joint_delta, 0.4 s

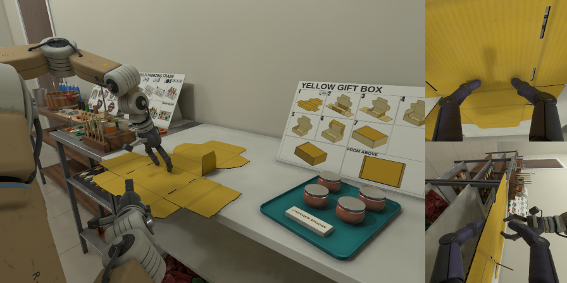R joints -11 34 -27 126 -25 -11 23, 307 -58 818, 51 82 -24, 13 20 97, 45, tips 0 -31 147, 0 30 147. L joints 103 -6 -115 73 -62 -1 75, 490 43 819, 32 -3 -95, 10 99 0, 55, tips 0 36 146, 0 -36 146. Torso joints 422. Base. Camera 4 -608 1178, 71 62 -33, 65 -76 -3

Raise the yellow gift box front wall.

R752508441598303263825491t500500500i500501501 L485496491490509497495507t500500501i500493503 B500500500
